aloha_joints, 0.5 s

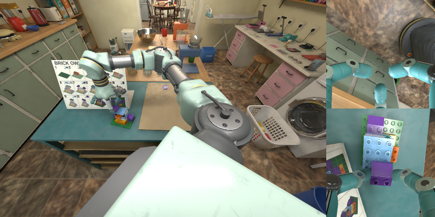R joints 85 42 -82 97 -128 113 110, 518 -213 984, -1 5 -100, 2 100 5, 89, tips 0 -23 146, 18 16 149, -95 55 129. L joints 124 79 -107 117 -122 127 -84, 361 426 1093, -1 0 -100, 21 -98 0, 27, tips 0 22 133, 18 -11 133, -18 -10 133. Torso joints 400. Base. Head -54 50. Camera 71 -61 1431, 38 -52 -77, -81 -59 0
[2.157, 1.382, -1.872, 2.045, -2.130, 2.208, -1.472, 0.19, 0.000, 0.022, 0.133, 0.018, -0.011, 0.133, -0.018, -0.010, 0.133, 1.478, 0.725, -1.438, 1.693, -2.240, 1.966, 1.914, 0.62, 0.000, -0.023, 0.146, 0.018, 0.016, 0.149, -0.095, 0.055, 0.129, 0.400, 0.000, 0.000, 0.000, -0.941, 0.873]

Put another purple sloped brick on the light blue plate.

[2.157, 1.382, -1.872, 2.045, -2.130, 2.208, -1.472, 0.19, 0.000, 0.022, 0.133, 0.018, -0.010, 0.133, -0.018, -0.011, 0.132, 1.471, 0.729, -1.438, 1.699, -2.242, 1.960, 1.918, 0.52, 0.000, -0.015, 0.144, 0.013, 0.007, 0.146, -0.097, 0.056, 0.126, 0.400, 0.000, 0.000, 0.000, -0.941, 0.873]
